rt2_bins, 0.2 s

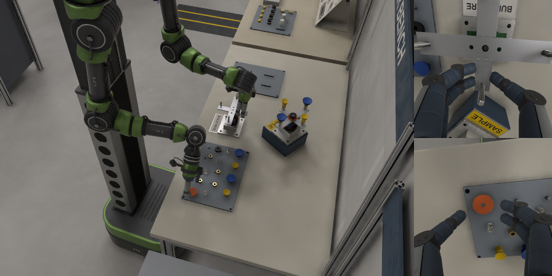R 354 -227 59, 0 0 -100, -7 100 0, 52, tips 0 -35 146, 12 34 146, -12 34 147. L 430 179 115, -5 -5 -100, -5 100 -5, 17, tips 0 18 144, 12 -17 146, -12 -16 146. Base. Camera 709 -1020 1374, -22 61 -76, 94 35 1

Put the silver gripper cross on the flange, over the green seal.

0 128 128 128 128 128 128 150 128 128 128 128 128 128 128 128 128 128 128 123 128 128 128 250 128 128 128 128 128 128 128 128 128 128 128 128
